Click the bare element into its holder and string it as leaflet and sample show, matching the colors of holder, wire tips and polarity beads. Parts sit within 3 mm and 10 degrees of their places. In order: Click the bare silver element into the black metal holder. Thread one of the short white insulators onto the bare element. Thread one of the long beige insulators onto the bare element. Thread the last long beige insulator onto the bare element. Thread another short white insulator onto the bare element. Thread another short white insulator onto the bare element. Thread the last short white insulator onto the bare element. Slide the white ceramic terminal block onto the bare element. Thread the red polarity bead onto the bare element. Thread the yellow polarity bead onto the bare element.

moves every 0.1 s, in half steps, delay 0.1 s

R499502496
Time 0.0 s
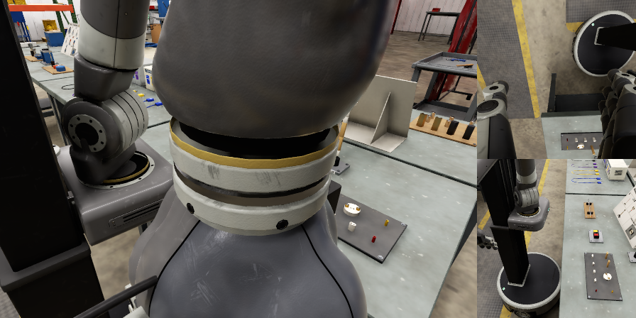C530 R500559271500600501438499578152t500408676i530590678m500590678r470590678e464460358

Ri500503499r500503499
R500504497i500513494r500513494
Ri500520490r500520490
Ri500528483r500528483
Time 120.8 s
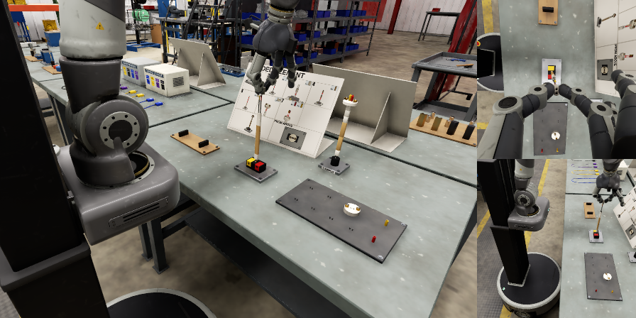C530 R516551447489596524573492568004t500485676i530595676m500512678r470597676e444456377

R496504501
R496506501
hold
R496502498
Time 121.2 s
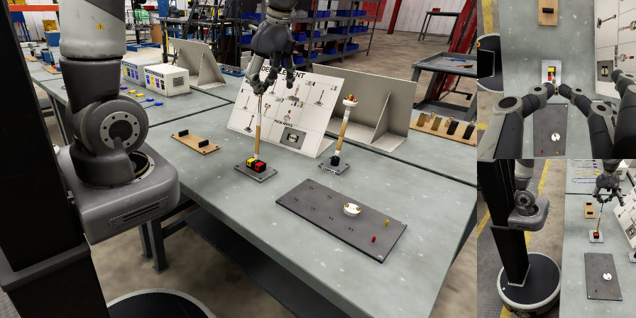C530 R515552448489596524573492568004t500485676i530595676m500512678r470597676e444456377

R497502497
hold
hold
hold
hold
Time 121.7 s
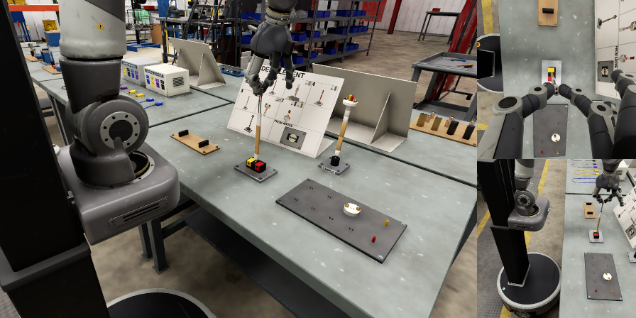C530 R515553449489596524573492568004t500485676i530595676m500512678r470597676e444456377

hold
R497502497
R497506497
R499508498
R500508497
R499510498
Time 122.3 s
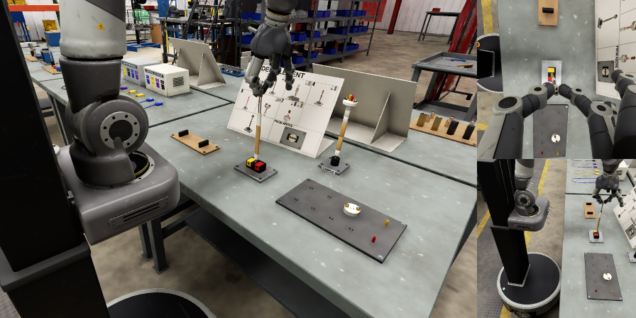C530 R515554449489596524573492568004t500485676i530595676m500512678r470597676e444456377

R497510497
R497510497
R499508498
R500508497
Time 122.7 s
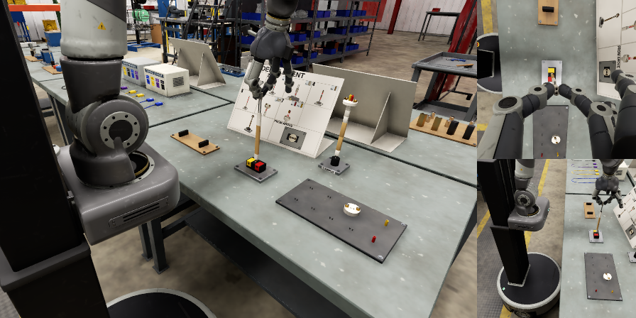C530 R515556449488596524573492568004t500485676i530595676m500512678r470597676e445456378

R499510498
R497510497
R497508497
R497508497
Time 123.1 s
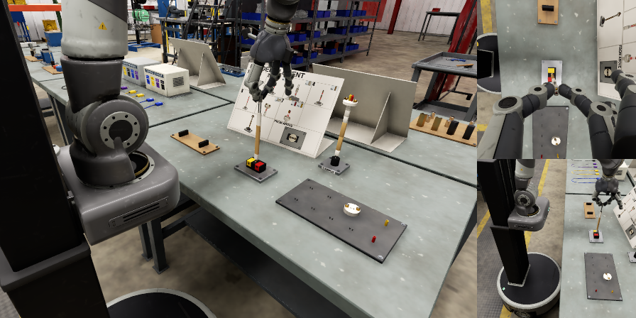C530 R515558449489596524573492568004t500485676i530595676m500512678r470597676e446456378

R499506498
R499504498
hold
hold
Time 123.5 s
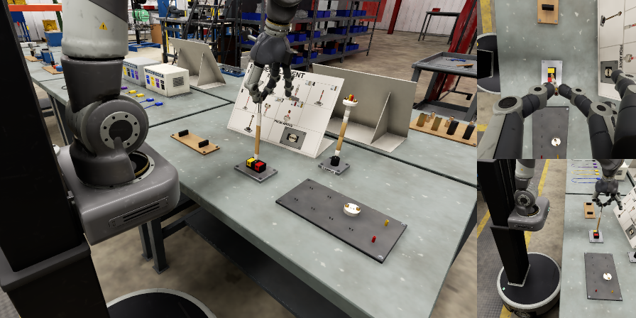C530 R515559449489596524573492568004t500485676i530595676m500512678r470597676e446456379

Rt500506498m500491497
Rt500496502i500505498m500503502r500504498
Rt500470509i500513493m500526507r500514492
Rt500439505i500522487m500561504r500517490
Rt500432498i500520487m500559501r500516489
Rt500453495i500514490m500540497r500514489
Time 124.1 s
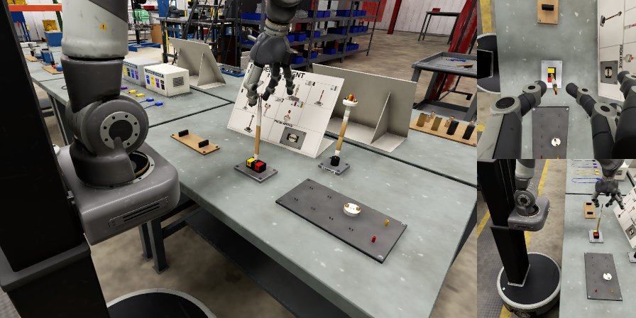C530 R515559449489596524573492568054t500461684i530607670m500538685r470608670e446456379

Rt500471492i500510493m500528493r500512490
Rt500486495
Rt500493497i500504497m500512496
R499500496t500499498m500499498
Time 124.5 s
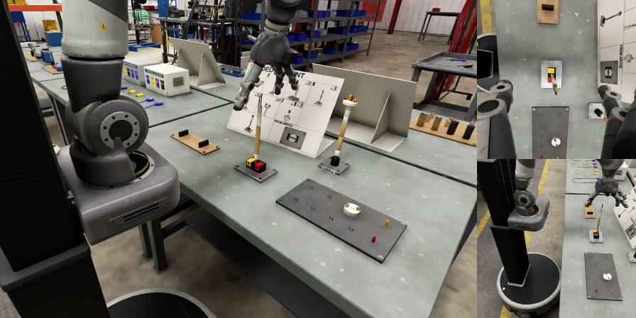C530 R515559449489596524573492568150t500412678i530623658m500586680r470623658e446456379

R502500493t500509499m500489500
R506500489t500510499m500489500
R514500482t500511499m500489499
R519498476t500508499m500490499
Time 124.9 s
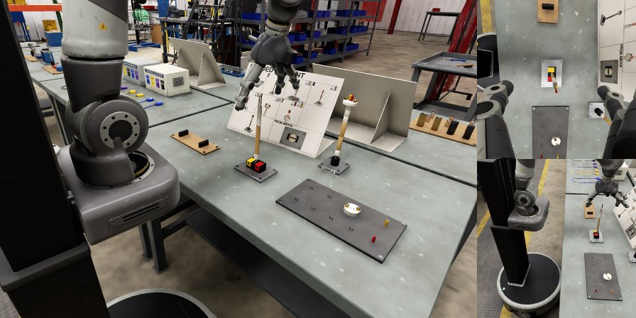C530 R516559448489596524573492568138t500418676i530625657m500579679r470624657e446456379

R528500468t500507500m500489500
R534502460t500506500m500488500
R543504452t500506500m500487500
R549506447497498500500t500507500m500488500
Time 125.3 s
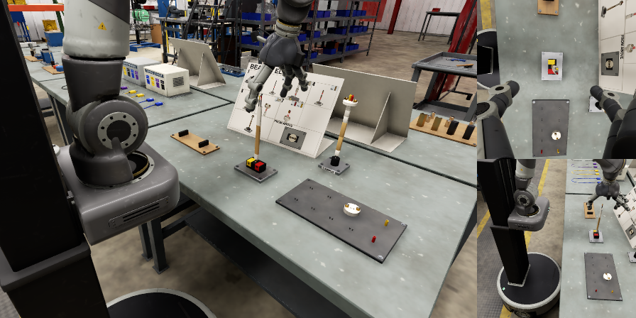C530 R522559442489596524573492568116t500427676i530625657m500566678r470624657e448456379

R552512447496496498500t500508500m500488500
R553518451495496497500t500509500m500488499
R550522454495494497500t500509500m500488494
R550524454495494497500t500509500m500488489
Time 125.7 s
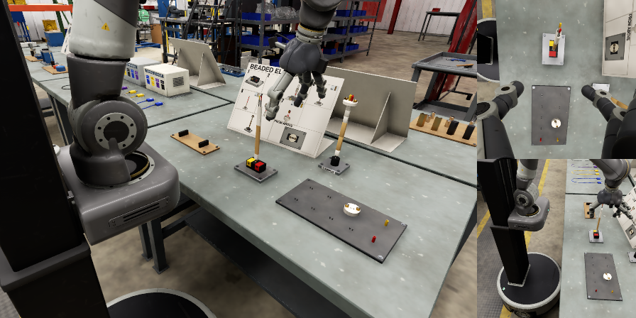C530 R533561431489597521571493570093t500435676i530625657m500551678r470624657e454457381

R553530454493494495500t500510500m500490488
R554534455493492495500t500510500m500496493e568528541
R552536457493492495500t500510499m500497494
R549536459493492495500t500511493
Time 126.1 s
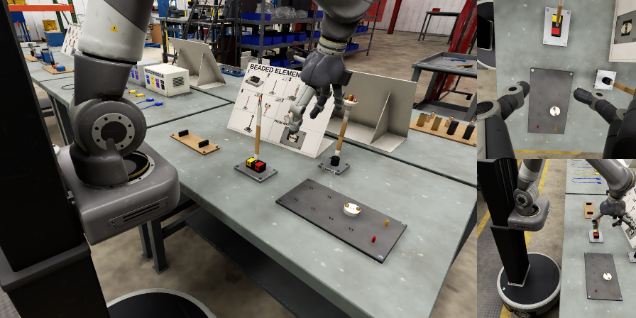C530 R545567421490598516567495574068t500445676i530625657m500537665r470624657e464460385

R549538459492492494500t500512488
R548540461492492494500t500511485m500501500
R546542465495490494500t500506497i500499501m500496498r500498502
R543544465493490492500t500498501i500500499m500500499r500501500
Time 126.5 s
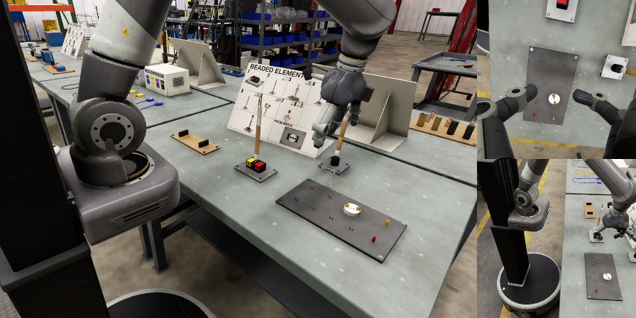C530 R557575412492599510562497578052t500460666i530625657m500535662r470624657e473465389

R541548464493490492500t500500498
R539552466493490492500t500501498i500500499m500499500
R536558468495490494500t500502499i500500499m500496499r500496504
R532560472498492494500t500500497i500504496m500501500r500499500
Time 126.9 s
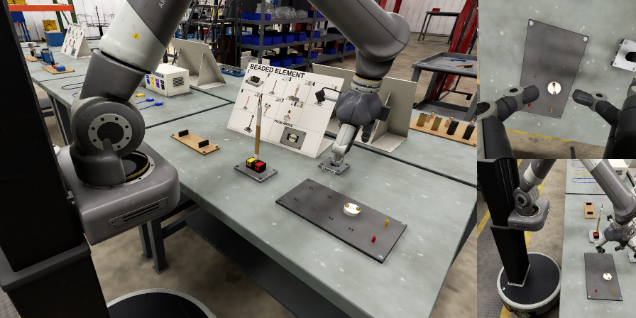C530 R568588404496600504554499584048t500462662i530620661m500534661r470625657e485471391

R530564476499492493500i500503497
R527564479498492491500t500500497i500503497m500503501r500502498
R522560483498494494500
R516552488499496496500i500504497
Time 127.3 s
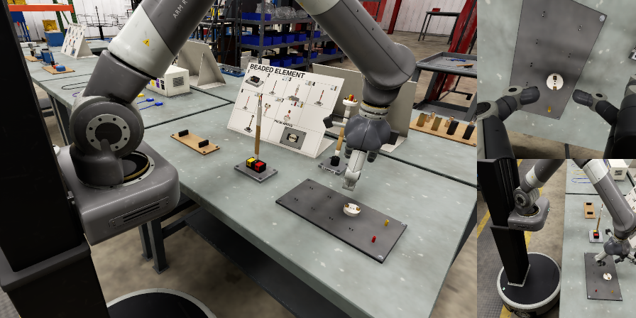C530 R574600399499600502550499587049t500463660i530617663m500535661r470624657e492476391

R511542491499496496500
R506534492499496496500
R503522495i500505496
R499514496i500505496
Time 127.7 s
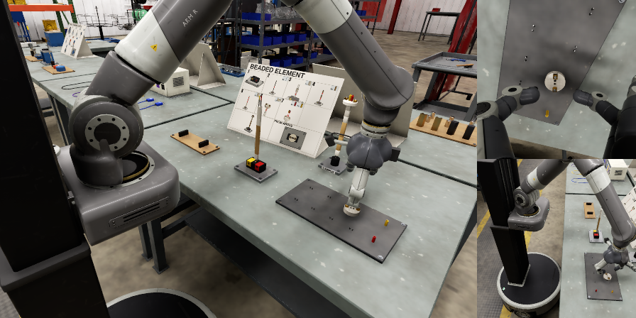C530 R577610398501600501547499588049t500462659i530620661m500535661r470625657e497481392

R497506497
hold
Ri500502498
hold
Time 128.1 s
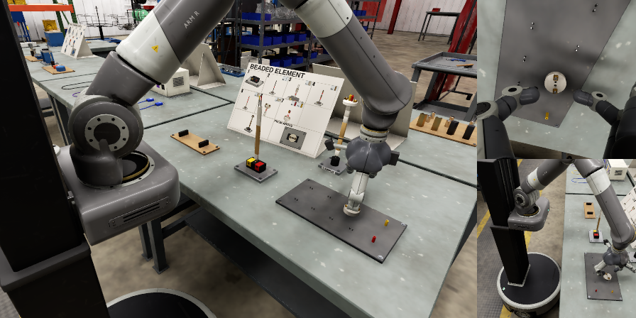C530 R577611397501600501547498588049t500462659i530623659m500535661r470625657e498481392

hold
R499504498i500503497
R500506497
R499508496
R496510495
R497516497
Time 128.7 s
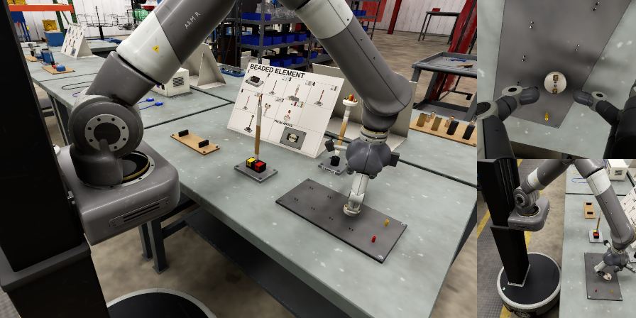C530 R577613397501600501547498588049t500462659i530622659m500535661r470625657e499482392

R500518497
R500520497
R497522497
R497520497
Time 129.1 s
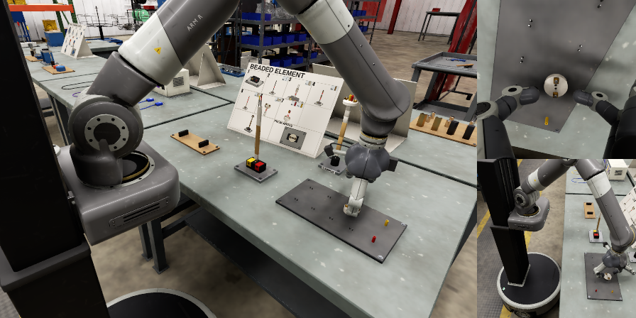C530 R577616397501600501547499588049t500462659i530622659m500535661r470625657e500483392

R499518498
R499516498
R497514497
R497510497
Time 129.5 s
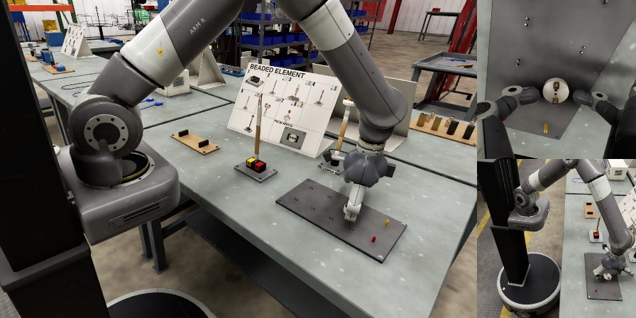C530 R577620397501600501547498588049t500462659i530622659m500535661r470625657e502485393

R499506498
hold
hold
R497500497
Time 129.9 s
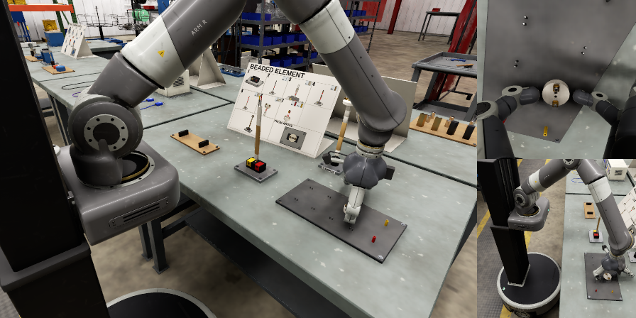C530 R577621397501600501547498588049t500462659i530622659m500535661r470625657e503486393

hold
hold
hold
R499502498
hold
R497504497
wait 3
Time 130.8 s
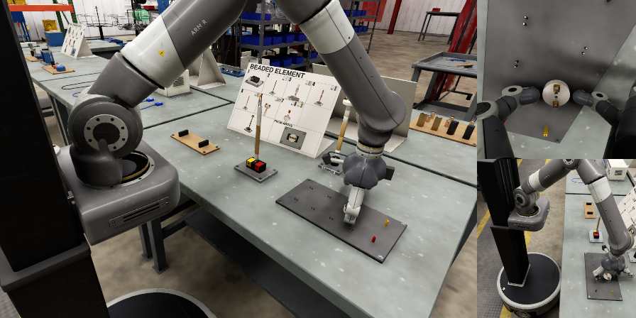C530 R577621397502600501547498588049t500463659i530622659m500535661r470625657e503486393

Rt500504499i500502498m500496499
Rt500505499m500495499
hold
Rm500494499
Rt500505499
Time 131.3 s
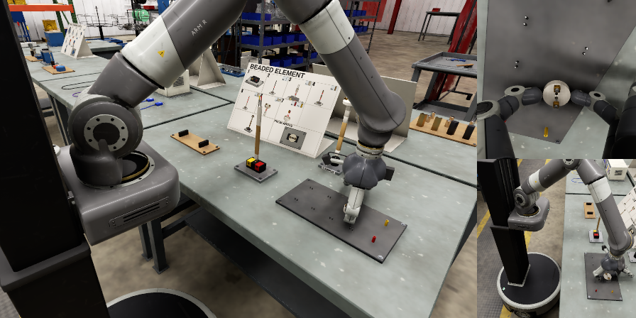C530 R577622397501600501547498588041t500467659i530621660m500531660r470625657e503486393

Rm500499500
Rm500498499r500499501
Rt500504498i500499501m500494497r500493506
R499500498t500504498i500494505m500492497
R500498500i500492507r500492506
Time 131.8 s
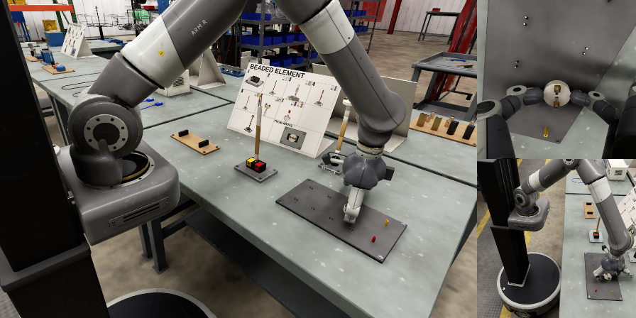C530 R577622397501600501547498588038t500469658i530621660m500530660r470623658e503486393

R499492498i500491507r500492506
R499488498i500493505r500492506
R499486498i500495503r500492505
R499488498i500497502r500492505
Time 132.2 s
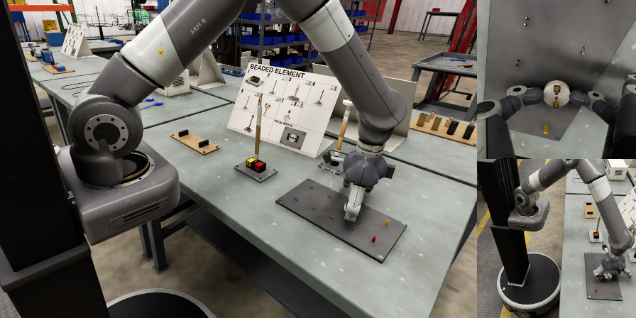C530 R577620397501600501547498588037t500469658i530611668m500529660r470613666e502485392

R497488497i500496502r500492505
R497488497i500495503r500492505
R499490498r500492505
Ri500495503r500494503
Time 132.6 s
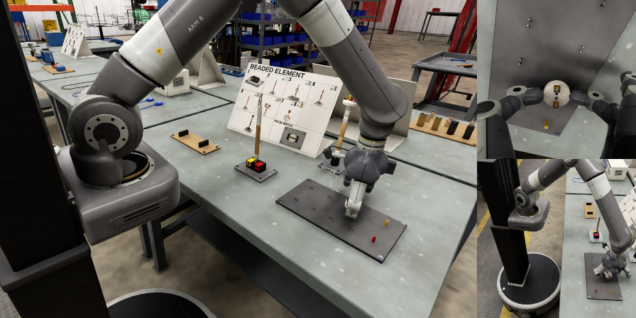C530 R577617397502600501547498588037t500469658i530606671m500529660r470603672e501484392

hold
R497500497
Rr500498501
hold
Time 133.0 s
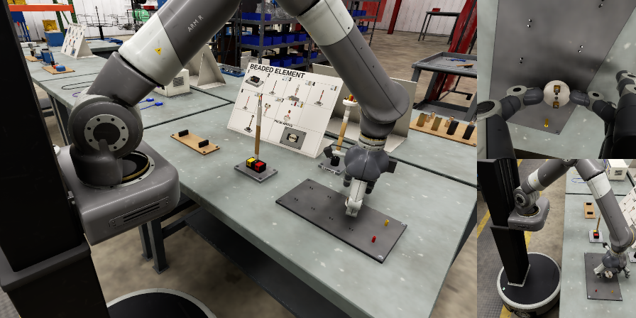C530 R577616397501600501547498588037t500469658i530601674m500529660r470597675e500483392

hold
R499498498
R499492498
R497484500
R494476500
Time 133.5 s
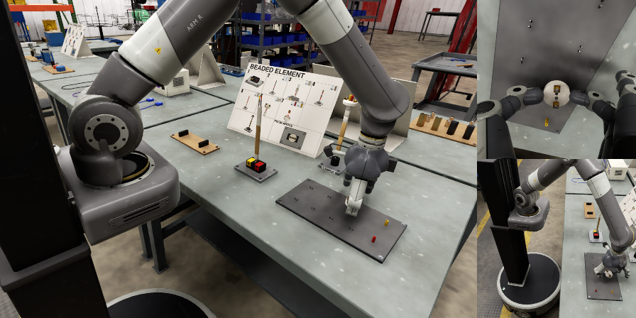C530 R577615397501600501547498588037t500469658i530601674m500529660r470596676e500483392

R490466501
R487458503500502500500
R481452509e485494519
R473450515500504500500
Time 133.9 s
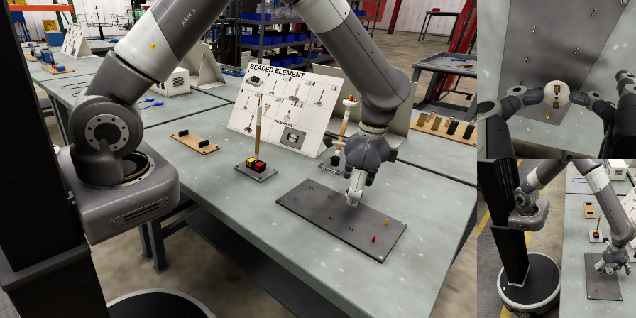C530 R575607398502600501547498588037t500469658i530601674m500529660r470596676e493477392

R469450519500506500500
R467452521500506500500
R464456523500506503500
R461458526500508503500
